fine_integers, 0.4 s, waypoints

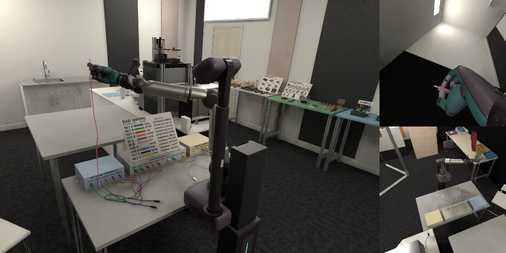R 462 476 776, -10 92 38, 99 11 0, 1, tips 18 35 106, 19 55 108, 7 45 62, -10 43 55, -22 42 51. Base. Camera -656 796 901, 73 -59 -34, -62 -78 4
46205,47608,77620,-8605,-9559,-12752,72,1803,3453,10602,1860,5540,10809,669,4509,6213,-987,4301,5546,-2163,4198,5089,0,0,0

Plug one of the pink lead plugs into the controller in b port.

46205,47608,77624,-8607,-9560,-12752,0,1870,4078,10285,1997,4829,10397,667,4511,6205,-997,4312,5513,-2119,4195,5120,23,1,5
